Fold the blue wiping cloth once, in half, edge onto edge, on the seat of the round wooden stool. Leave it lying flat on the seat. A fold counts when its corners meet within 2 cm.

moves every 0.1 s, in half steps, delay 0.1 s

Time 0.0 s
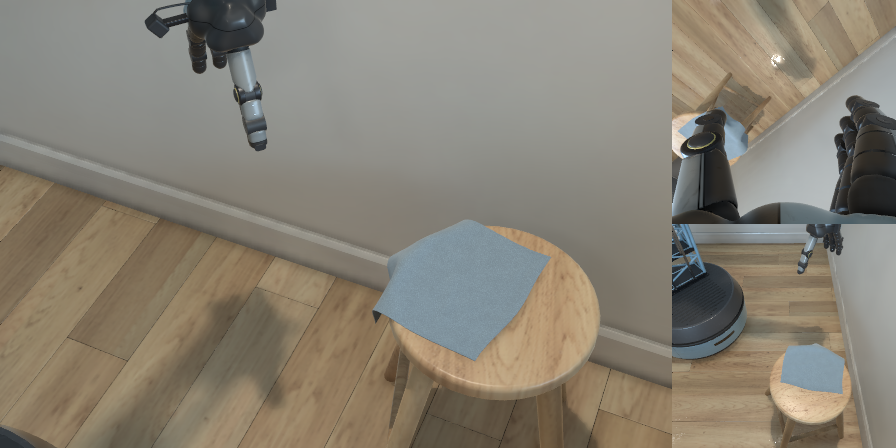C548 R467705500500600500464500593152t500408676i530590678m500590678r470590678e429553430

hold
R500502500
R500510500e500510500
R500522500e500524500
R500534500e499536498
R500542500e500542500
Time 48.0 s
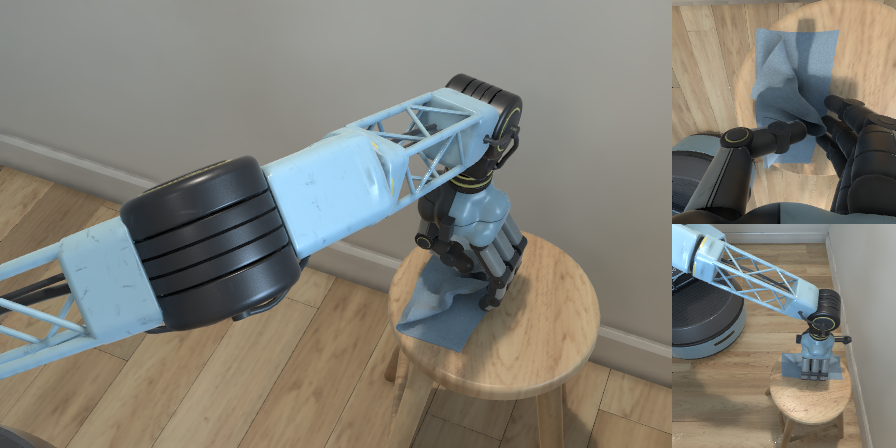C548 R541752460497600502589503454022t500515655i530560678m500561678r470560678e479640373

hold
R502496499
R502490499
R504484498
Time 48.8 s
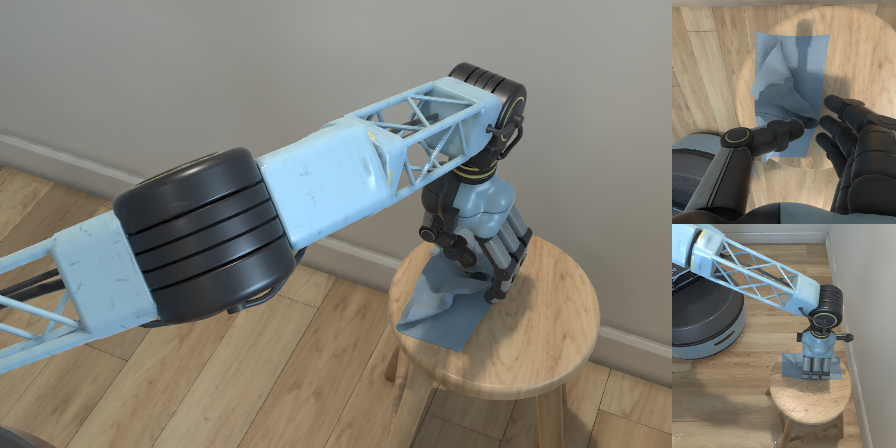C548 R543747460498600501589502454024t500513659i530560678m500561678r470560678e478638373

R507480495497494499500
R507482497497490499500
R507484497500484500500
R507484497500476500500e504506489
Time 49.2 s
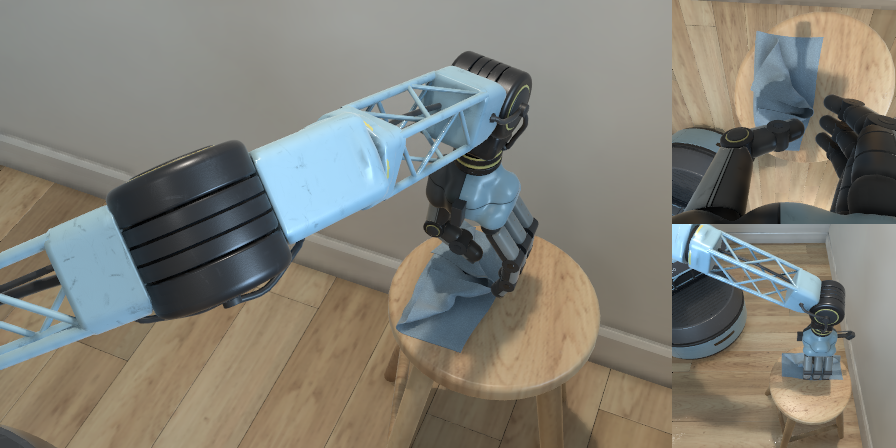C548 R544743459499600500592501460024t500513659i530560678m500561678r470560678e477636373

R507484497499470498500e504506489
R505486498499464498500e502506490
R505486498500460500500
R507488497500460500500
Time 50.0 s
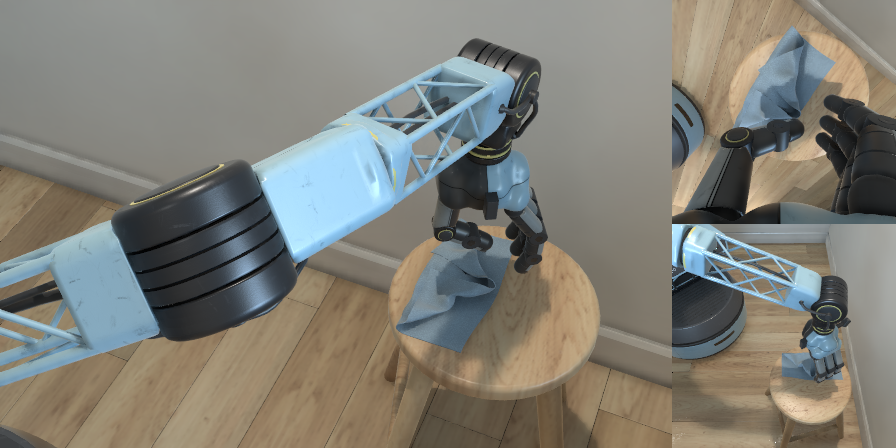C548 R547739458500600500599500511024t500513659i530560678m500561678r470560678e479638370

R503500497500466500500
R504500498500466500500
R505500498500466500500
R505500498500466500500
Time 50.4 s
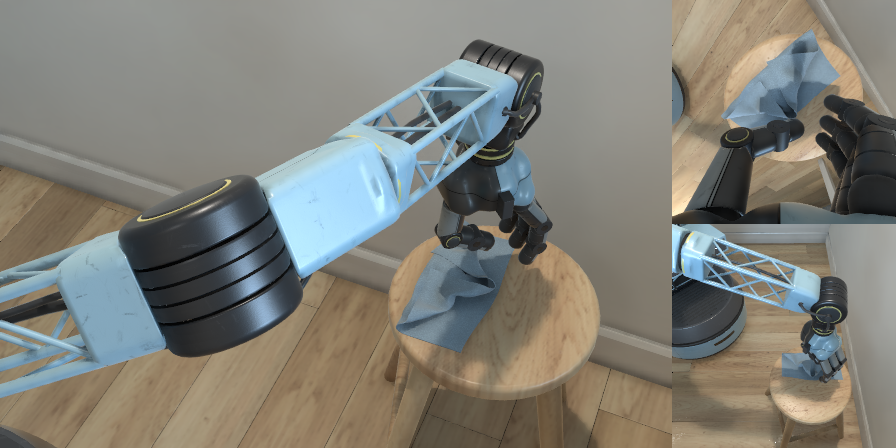C548 R548739457500600500593500536024t500513659i530560678m500561678r470560678e480641368

R504500498500466500500e507514490
R502502499500464500500e506512493
R503504497500464500500e499498503
R502500499500464500500e495490509
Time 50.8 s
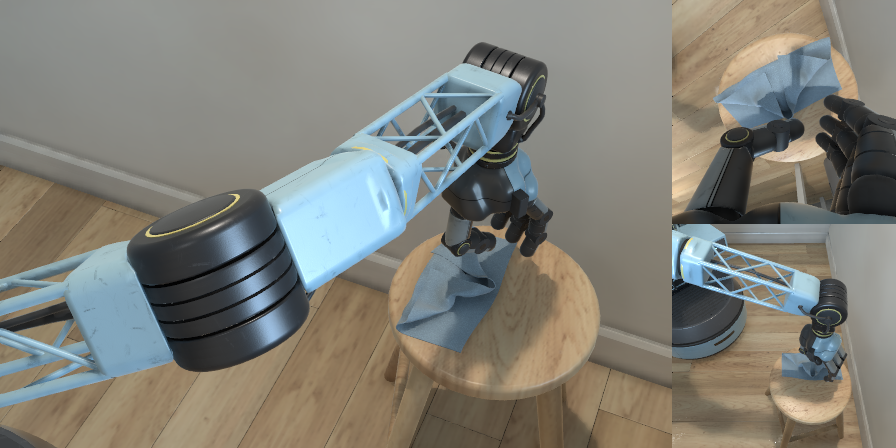C548 R548739457500600500581500559024t500513659i530560678m500561678r470560678e481643367

R502500499500464500500
R502504499500464500500
R502504499500466500500
R502502499500470500500
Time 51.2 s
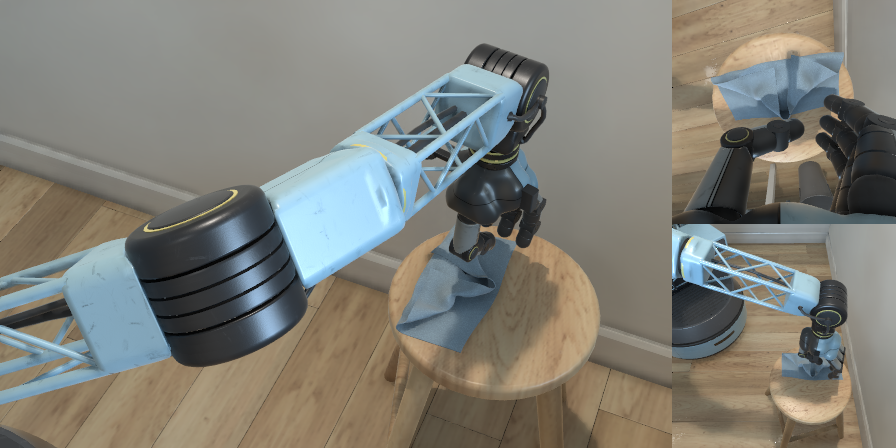C548 R549739457500600500565500576024t500513659i530560678m500561678r470560678e481643367

R502502499500474500500
R502502499500480500500
R500500500500488500500e497496503
Re497492503
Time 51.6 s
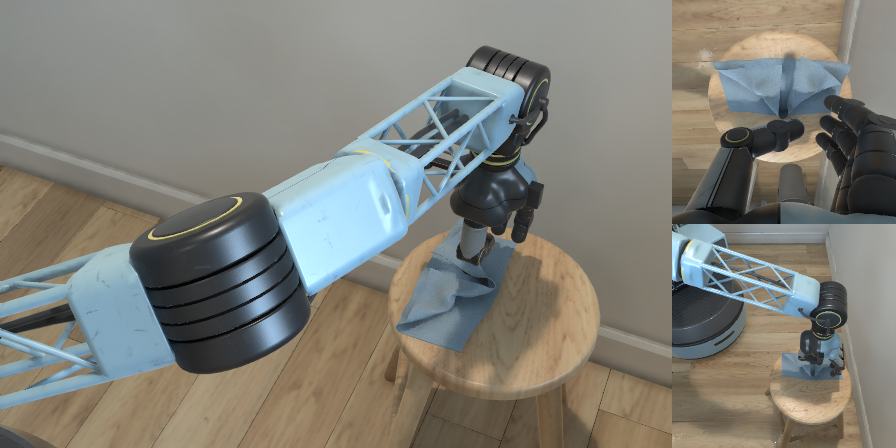C548 R549740457500600500549500587024t500513659i530560678m500561678r470560678e481644367

hold
hold
R500502500
Rt500498502i500502500m500501500r500502500
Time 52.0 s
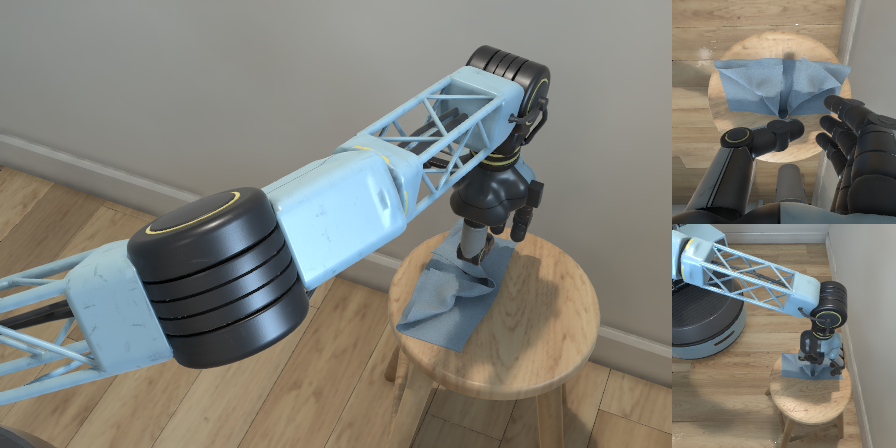C548 R549740457500600500547500588024t500513659i530560678m500561678r470560678e481643367

Rt500483513i500515500m500507501r500515500
Rt500443526i500533496m500515502r500533496
Rt500418522i500545490m500525501r500545490
Rt500416508i500542485m500518500r500542485
Rt500437495i500529485m500511499r500530485
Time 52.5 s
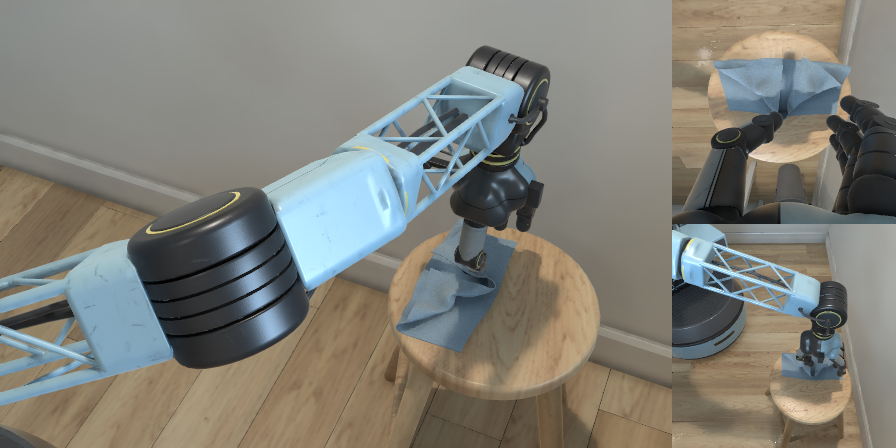C548 R549740457500600500547500588080t500472682i530590676m500576680r470590676e481643367

Rt500468493i500516490m500507499
Rt500482494i500509494r500509494
Rt500489495i500505496r500506495
R500502500t500492497i500504496r500505496
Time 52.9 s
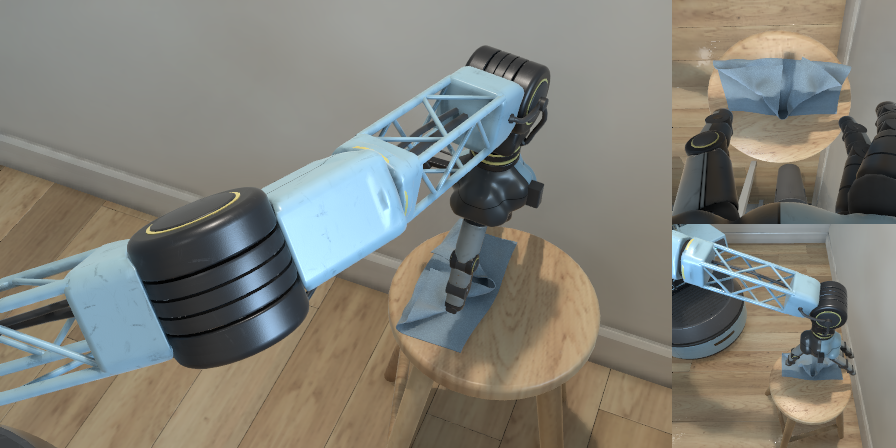C548 R549740457500600500547500588152t500414679i530620660m500590678r470620661e481643367

R500506500t500496498i500503497
R500510500
R500510500
R500510500
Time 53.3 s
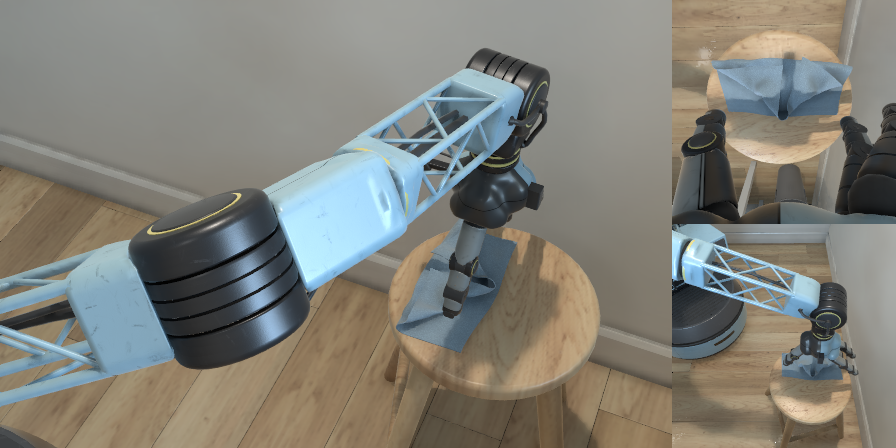C548 R549741457500600500547500588152t500407676i530624657m500591678r470625657e481644368

R500512500
R501512502
R501512502
R500510500
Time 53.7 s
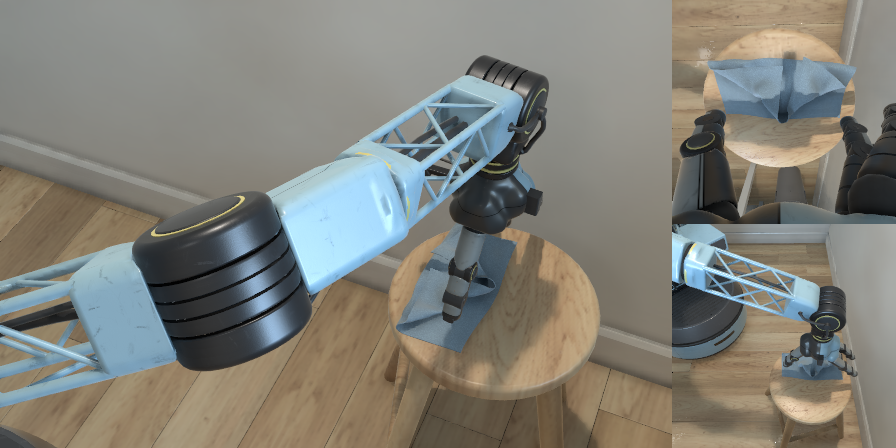C548 R549744457500600500547500588152t500407676i530625656m500591678r470625657e482645368

R499512498
R499512498
R500512500
R500510500
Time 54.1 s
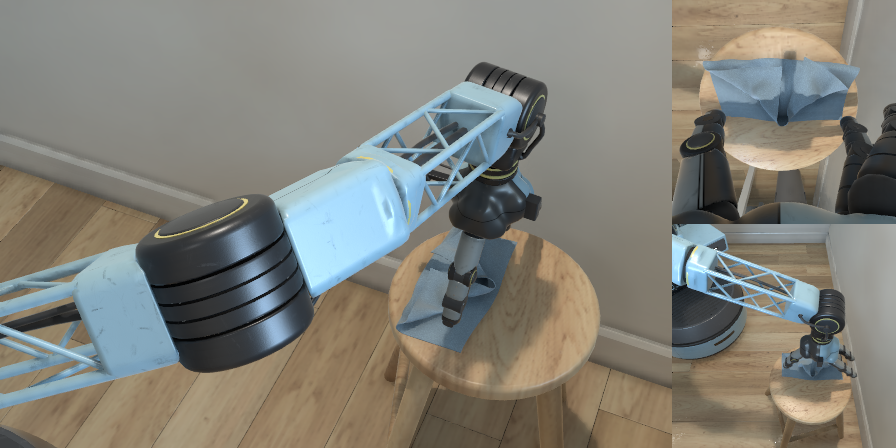C548 R549746457500600500547500588152t500407676i530625656m500591678r470625657e482646368

R500512500
R500512500
R500512500
R500510500
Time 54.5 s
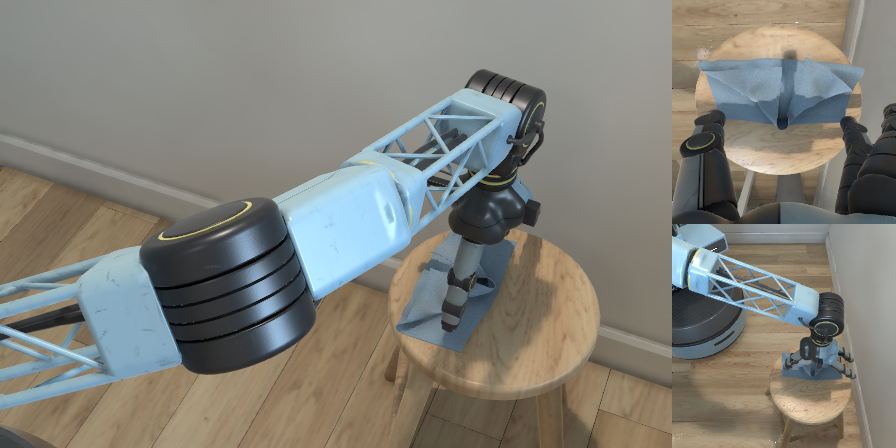C548 R549749457500600500547500588152t500407676i530625656m500591678r470625657e482647368

R500510500
R500510500
R500510500e503510497
R500512500e503510497
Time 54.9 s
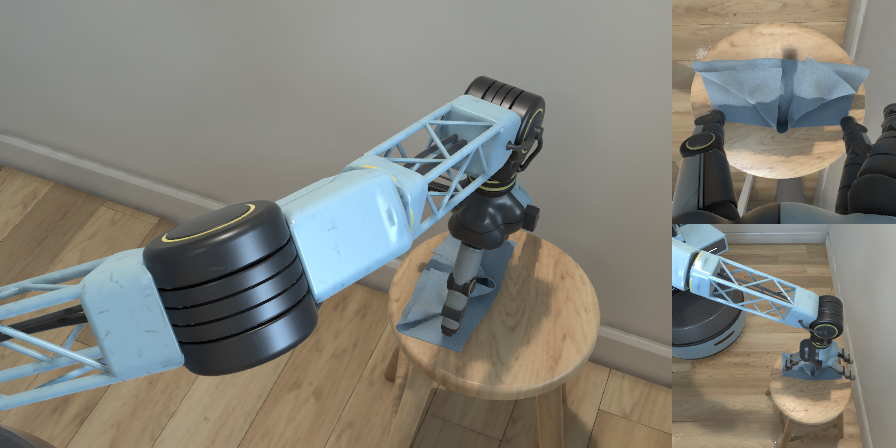C548 R549751457500600500547500588152t500407676i530625656m500591678r470625657e483648368

R500510500e502508499
R500508500e502504499
R500506500
R500506500
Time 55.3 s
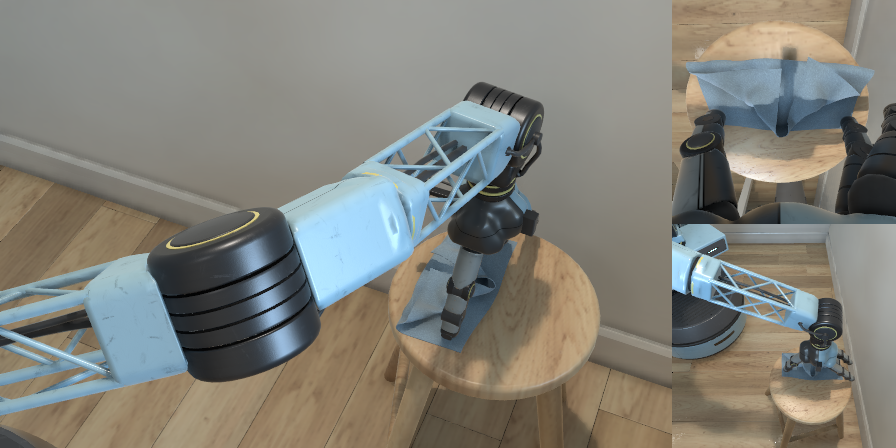C548 R549753457500600500547500588152t500407676i530625656m500591678r470625657e483650368

R500508500
R500506500
R500504500
R500504500
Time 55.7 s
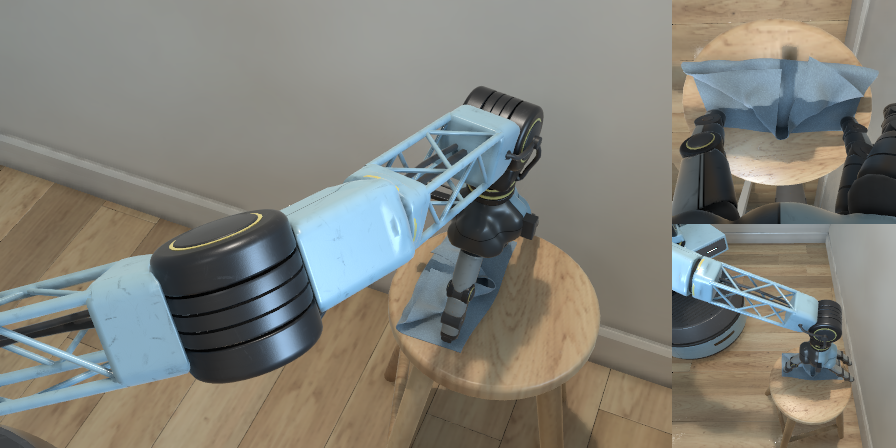C548 R549755457500600500547500588152t500407676i530625656m500591678r470625657e484650368

R499506498
R499508498
R500500500
Rm500499500
Rm500498500
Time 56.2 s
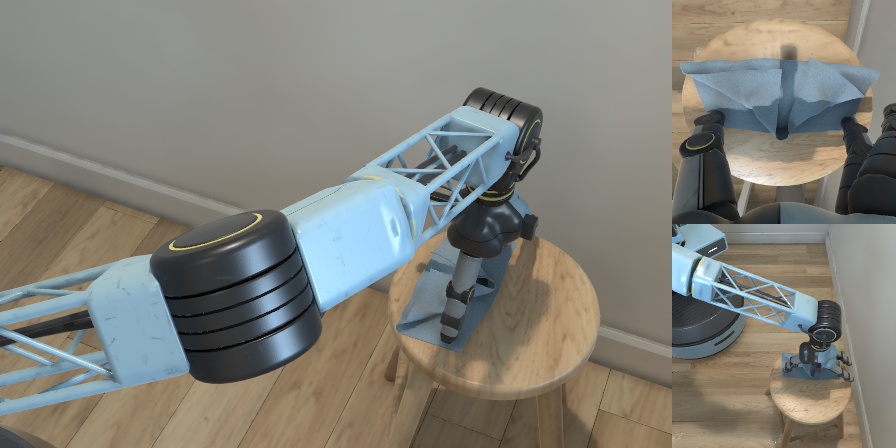C548 R549755457500600500547500588152t500407676i530625656m500591678r470625657e484650368

hold
hold
Rm500499500
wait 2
R500502500
Rt500501501
R502502499
Rm500499501
